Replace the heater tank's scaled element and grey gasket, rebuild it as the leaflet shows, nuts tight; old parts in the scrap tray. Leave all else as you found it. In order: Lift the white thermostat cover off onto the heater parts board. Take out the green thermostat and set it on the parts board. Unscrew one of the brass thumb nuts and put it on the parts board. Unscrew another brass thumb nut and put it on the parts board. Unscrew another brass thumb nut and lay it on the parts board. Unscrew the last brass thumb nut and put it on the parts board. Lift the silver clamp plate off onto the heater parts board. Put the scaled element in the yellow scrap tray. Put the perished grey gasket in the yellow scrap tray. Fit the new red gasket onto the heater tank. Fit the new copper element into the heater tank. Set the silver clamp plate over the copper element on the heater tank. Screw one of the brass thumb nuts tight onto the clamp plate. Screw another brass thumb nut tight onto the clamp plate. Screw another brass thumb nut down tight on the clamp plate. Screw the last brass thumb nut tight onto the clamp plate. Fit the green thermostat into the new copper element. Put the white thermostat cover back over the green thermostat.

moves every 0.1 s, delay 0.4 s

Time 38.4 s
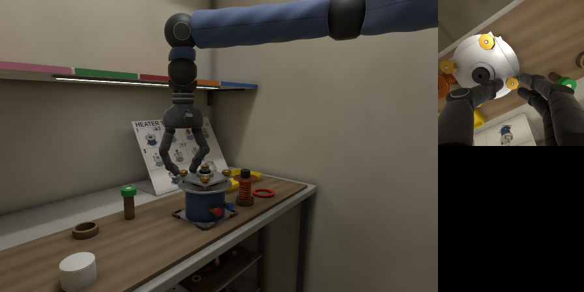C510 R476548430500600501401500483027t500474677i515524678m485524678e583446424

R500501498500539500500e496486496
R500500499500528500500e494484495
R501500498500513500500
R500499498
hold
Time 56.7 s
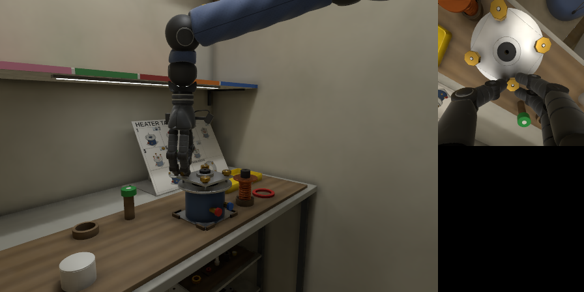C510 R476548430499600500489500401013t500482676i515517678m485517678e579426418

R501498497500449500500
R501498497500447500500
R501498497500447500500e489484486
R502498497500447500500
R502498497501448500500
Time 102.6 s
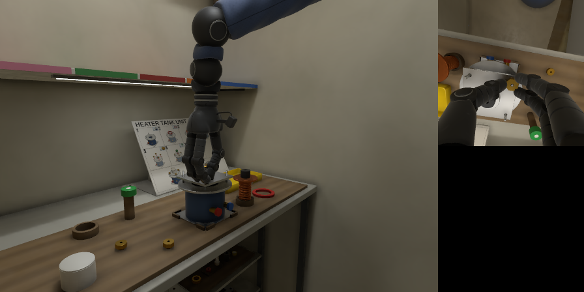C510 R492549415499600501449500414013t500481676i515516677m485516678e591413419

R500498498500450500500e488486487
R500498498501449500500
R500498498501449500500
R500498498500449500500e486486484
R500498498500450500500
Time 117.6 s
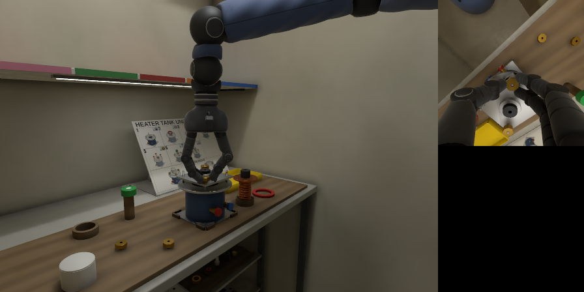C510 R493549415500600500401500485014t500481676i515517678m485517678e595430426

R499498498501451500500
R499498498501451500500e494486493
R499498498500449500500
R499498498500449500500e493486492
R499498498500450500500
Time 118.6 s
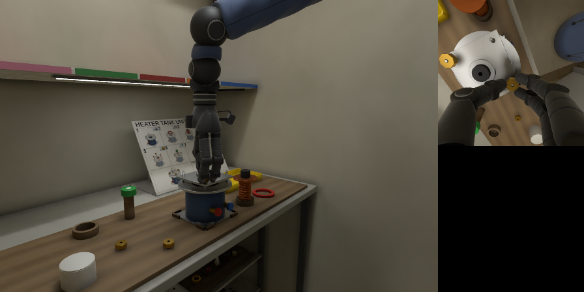C510 R492549415500600500544501410013t500481676i515517678m485517678e590414419

R501498497501449500500
R501498497500448500500e490484487
R501498498500448500500
R502498498500447500500
R502498498500449500500
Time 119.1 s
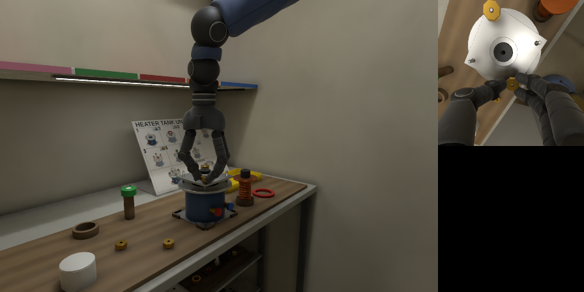C510 R491549414500600500598500482013t500481676i515517678m485517678e586405413

R502498498500450500500e493492490
R502498498500452500500e497498496
R502498499500452500500e499502501
R502498499500453500500e499503502
R502498499500465500500e499504502
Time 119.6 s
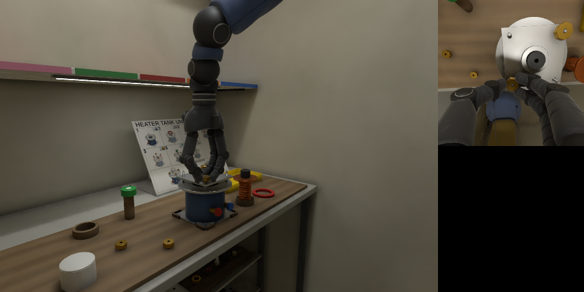C510 R491549414500600500569500572013t500481676i515517678m485517678e581395405

R501498499500484500500
hold
hold
Rt500508497i500494498m500495498e500507504
R501497499500502500500t500502499i500498499m500498499e503511509
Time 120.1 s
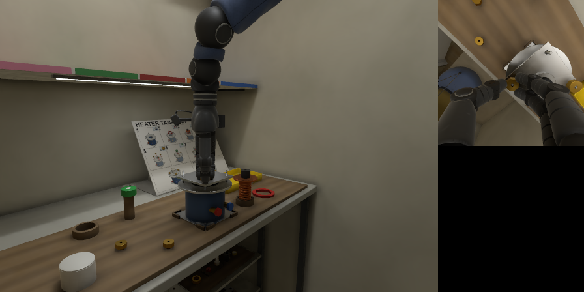C510 R492548414500600500493500600013t500481676i515517678m485517678e581393404

R500496499500510500500t500499500i500501500m500501500e509520517
R500496499500521500500t500498500i500502500m500502500e514532526
R500496499500535500500t500497500i500503500m500503500e516541530
R500498499500546500500t500496500i500505500m500504500e512537524
R499500498500550500500t500496500i500505500m500504500
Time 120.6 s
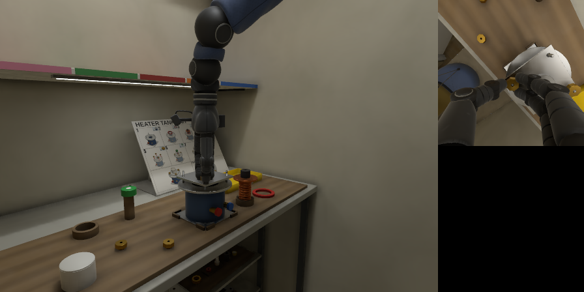C510 R492548414500600500490500600014t500481676i515517678m485517678e582395406

R498499498500549499500t500496500m500503500
R498498498500549499500t500498500m500502500
R499498499501549500500t500500499
R500500499501549500500t500501500e502517507
R500499499500549500500
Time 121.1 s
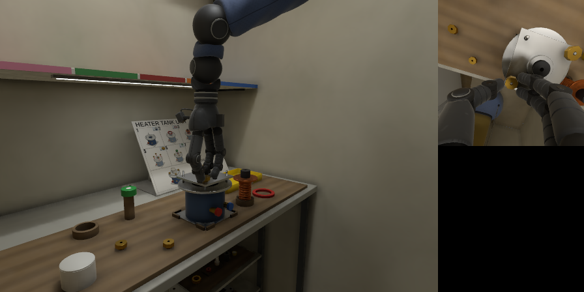C510 R492548414499600500555501583024t500476677i515522678m485522678e590411418

R500499499500549500500
R500499500500546500500e502516506
R500499499500544500500e499508502
R500498499500543500500
R500498499500545500500e501512504
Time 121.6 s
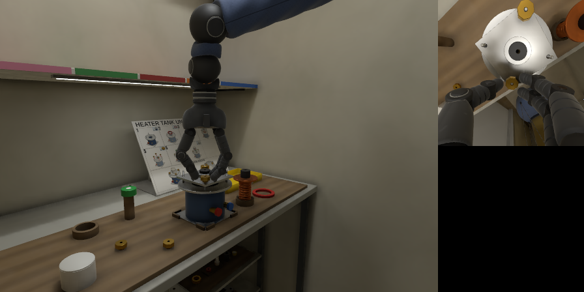C510 R492548414499600500600501506027t500474676i515524678m485524678e592420422

R501499500500547500500
R501499499500549500500
R501499499500550500500e501515504
R501498499500549500500
R501498498500549500500
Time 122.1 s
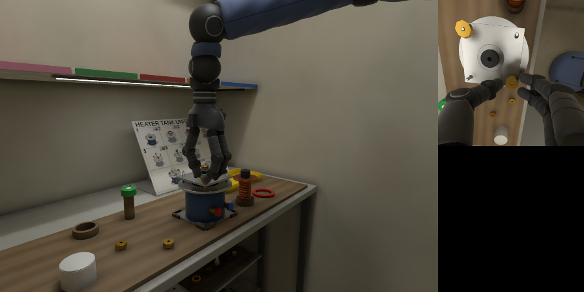C510 R492548415499600501570501429027t500474677i515524678m485524678e594425425

R501499498500549499500e499515503
R501499498500549499500
R500499498500549500500e501513503
R501499498500549500500
R501498498500549500500
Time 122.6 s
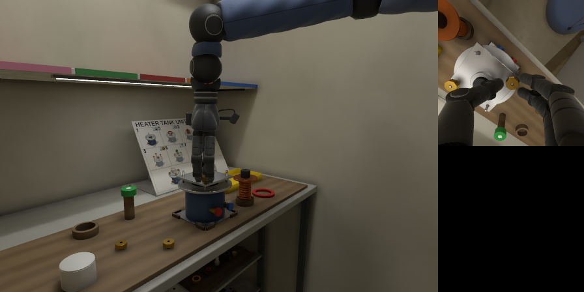C510 R492547415499600501484501401027t500474677i515524678m485524678e596433427

R501499498500549500500e500512502
R501499497500548500500
R500499497500546500500e500506501
R500501498500540500500e497489497
R500501498500531500500e496480495
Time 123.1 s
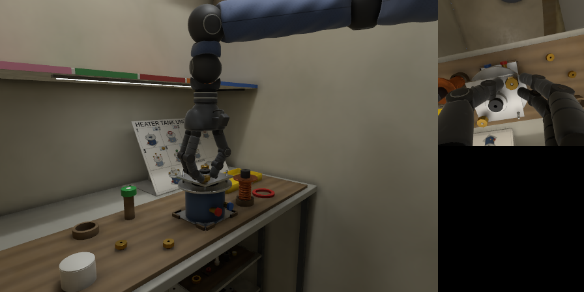C510 R492547415500600501412500453027t500474677i515524678m485524678e596439429

R500499497500516500500
hold
hold
hold
R500499499
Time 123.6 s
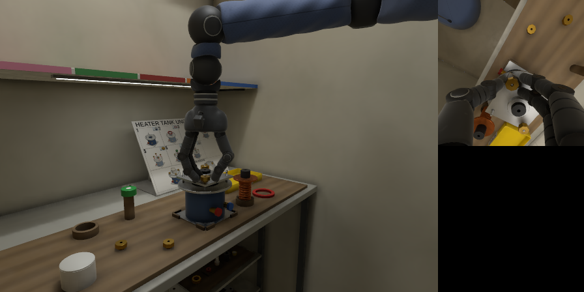C510 R493549414500600501404500529027t500474677i515524678m485524678e596436428

Rt500503500i500497500m500498500
Rt500505500i500495500m500495500
Rt500505500
Rt500505500i500495500m500495500
Rt500500499i500495500m500495500
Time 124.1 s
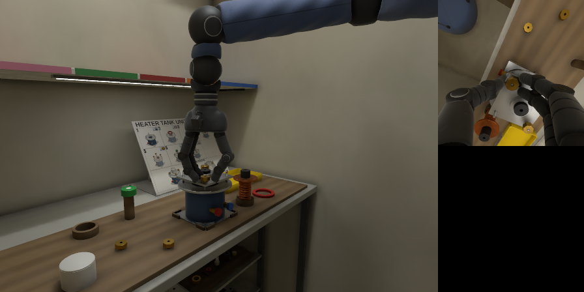C510 R493549414500600500405500533027t500475677i515524678m485524678e596436428

Rt500501500i500499500m500499500
Rt500507497i500496498m500496498
Rt500515495i500492496m500492496
R501498498500498500500t500520492i500487495m500487495
R500498499500483500500
R500498499501464500500t500517493e497491497
R499498499501454500500
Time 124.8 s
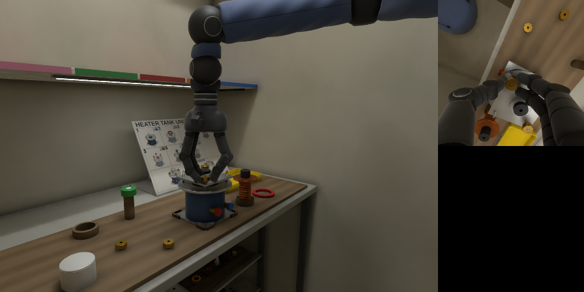C510 R492548414500600500405500532019t500478677i515519678m485519678e596436428

R499498499500451500500e497488496
R499498499500450500500
R499498499500450500500e497488496
R499498499500451500500
R499498498500451500500e496488495
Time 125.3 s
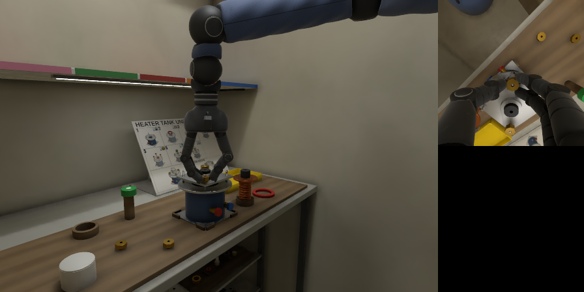C510 R493549415500600501401500488015t500481676i515518678m485518678e595432427

R499498498500451500500
R499498498500451500500e495487494
R499497498500451501500
R499498497501450501500
R499498497501450500500e492486492
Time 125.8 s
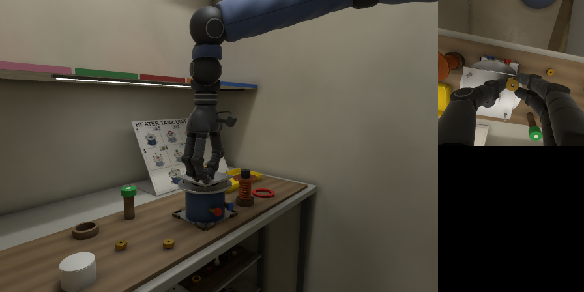C510 R492549415500600500450500413015t500480676i515518678m485518678e594425424

R499497497500450500500
R500498497500450500500e493485491
R500498497500450500500
R501497497500449500500
R501497497500449500500e491485489
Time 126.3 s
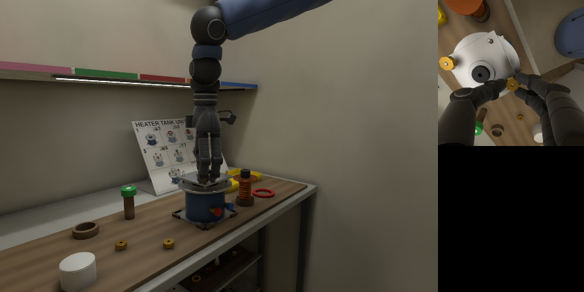C510 R492549415499600501540501408015t500480676i515518678m485518678e591417421

R501498497501449500500
R501498497501449500500e490484487
R501498497500448500500
R501498498500449500500e490485486
R502498498500450500500
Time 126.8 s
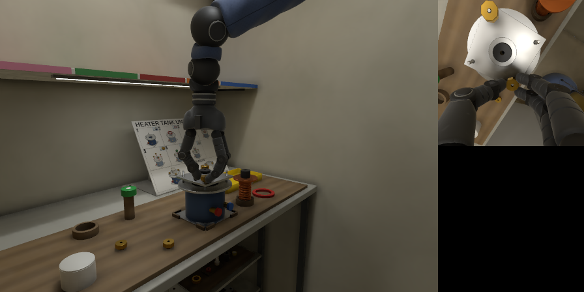C510 R491548414500600500598500480015t500480676i515518678m485518678e587407415

R502498498500451500500
R502498499500452500500
R502498499500453500500e493495493
R501498499500453500500e496501499
R501499499500463500500e498504502
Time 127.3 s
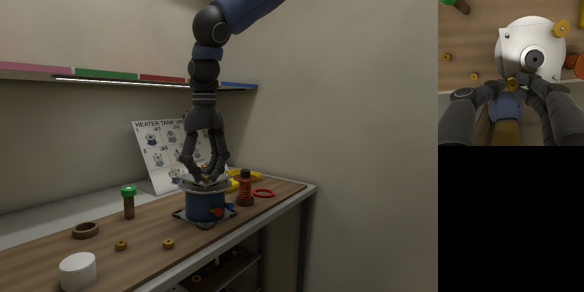C510 R492548414500600500572500569015t500481676i515518678m485518678e583397407

R501499499500481500500
hold
hold
R500497499e500507504
R500494499e504509508
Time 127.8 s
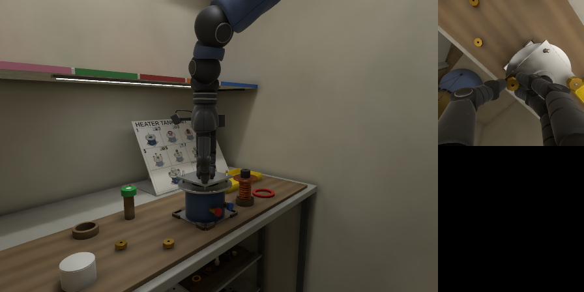C510 R492548414500600500496500600015t500481676i515518678m485518678e580393404

R500487499e508508510
R499481497500502500500e510507510
R492479488500510500500e506514512
R483482477500519500500e499526514
R477488471500531499500e491538515
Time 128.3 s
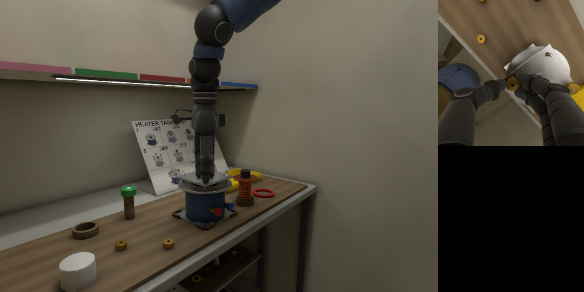C510 R492547414500600500491500600015t500481676i515518678m485518678e582394405

R476496469500540499500e482536508
R475499468500545500500
R475499468500544500500
R476499467500544500500
R476499468500544500500
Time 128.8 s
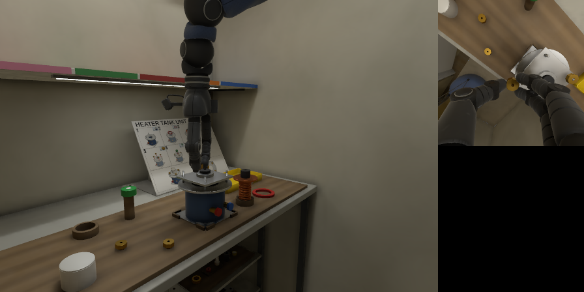C510 R486539406500600500519500598015t500481676i515518678m485518678e585403412

R477501469500543500500e473511487
R478503472500541500500e473510486
R479509474500541500500
R482519476500543500500
R486528481500543500500
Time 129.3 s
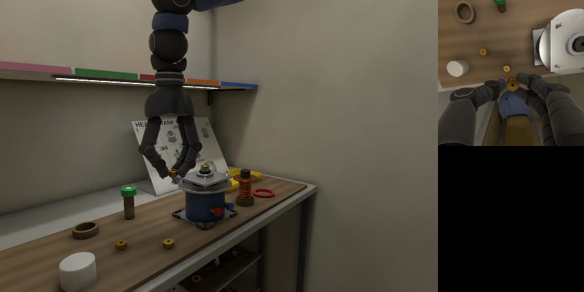C510 R473539390500600500586500551015t500481676i515518678m485518678e573415410

R490533486500544500500
R493535490500544501500e488539501
R495536492501544501500e491537501
R497537494501544500500
R498537495500543500500
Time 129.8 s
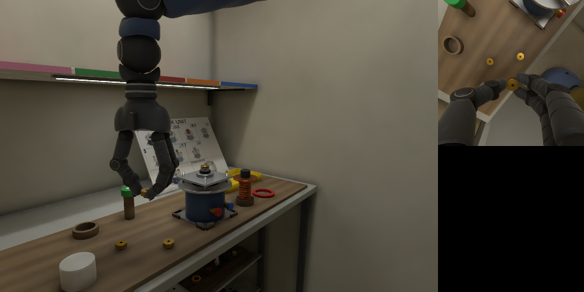C510 R462547378500600500597500474015t500481676i515518678m485518678e561427406

R499534497500535501500e495525499
R500531499500523501500e494512496
R500521498500511500500
R500514498
R500507498
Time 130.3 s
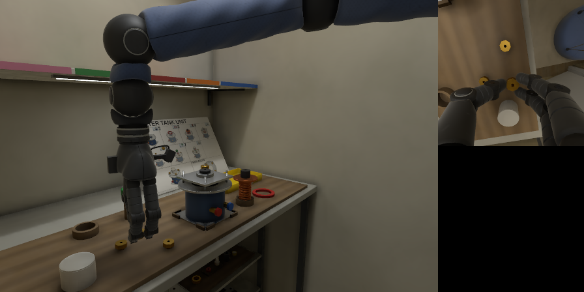C510 R459568374500600500546500411015t500481676i515518678m485518678e556448407

hold
hold
Rt500510496i500492497m500492497
Rt500502500i500499500m500499500
Rt500499500i500501500m500501500
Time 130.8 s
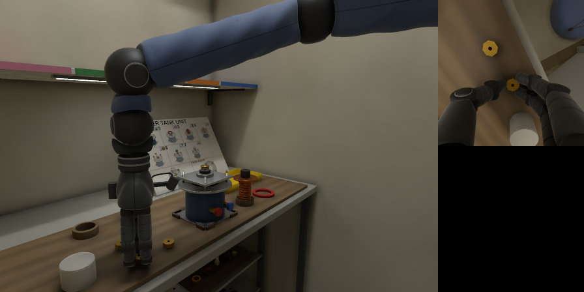C510 R459579374500600500526500403015t500481676i515518678m485518678e554453405

Rt500497500i500502500m500502500
Rt500497500i500503500m500503500
Rt500497500i500504500m500504500
Rt500497500
Rt500497500
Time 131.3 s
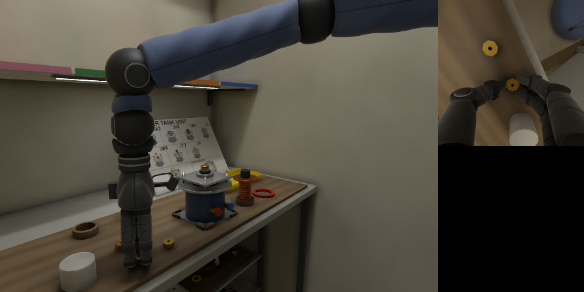C510 R459579374500600500526500403018t500480677i515519678m485519678e554452405

Rt500497500
Rt500499500
hold
Rt500501500
R500496499
R500491499
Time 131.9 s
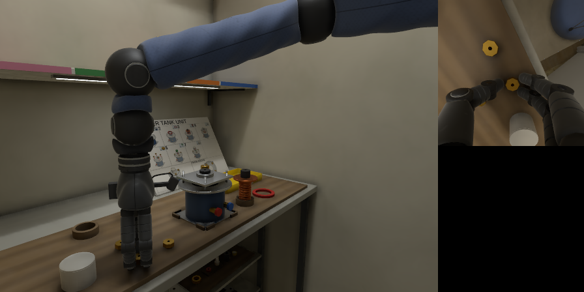C510 R459579374500600500526500403027t500474676i515524678m485524678e554452405

R501482499501504500500
R501471499501513500500t500499500m500501500e504486502
R501460500500523500500e504472500
R501451502500531500500e504464498
R503447504500537500500e507460498
R505447508499538499500e509458497
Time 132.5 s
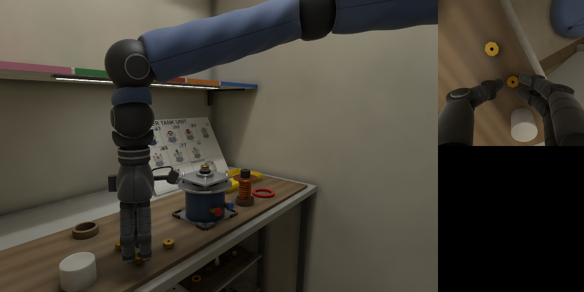C510 R459574374499600501521501402026t500475676i515524678m485524678e555450406

R508451516499539499500e513464500
R513462527500539499500e519471505
R517474538500539499500e522481510
R520487545500538500500e524497516
R521496547500539500500e524502517
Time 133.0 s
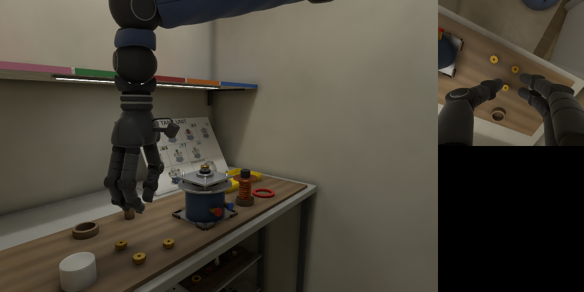C510 R461548378499600501460500409028t500474676i515524678m485524678e559430406

R522500547500539500500e523498514
R521498547500538500500e523503515
R522498547500538500500e523512517
R523498549500539499500e522507514
R522498548500539500500e518501510
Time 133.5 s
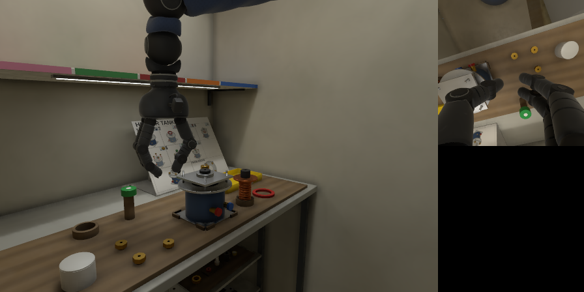C510 R471539400499600501408499460028t500474676i515524678m485524678e573421413

R521498548501539500500e518504510
R521499546501538500500e517511511
R519504541500534500500e514516511
R515513531500524500500
R509519519501514500500
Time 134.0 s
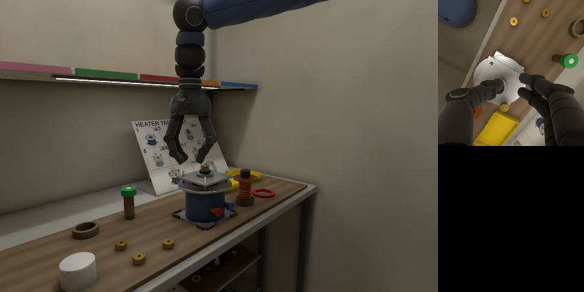C510 R483539427500600500405500532028t500474676i515524678m485524678e587422420

R503517507
R501512500501501500500
R500507497
R500503498
hold
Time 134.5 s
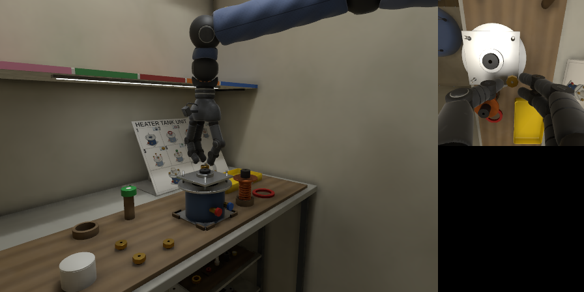C510 R491545445500600500430500572028t500474676i515524678m485524678e594429426

hold
R500499498
hold
hold
Rt500502500i500497500m500497500
Rt500504500i500495500m500495500
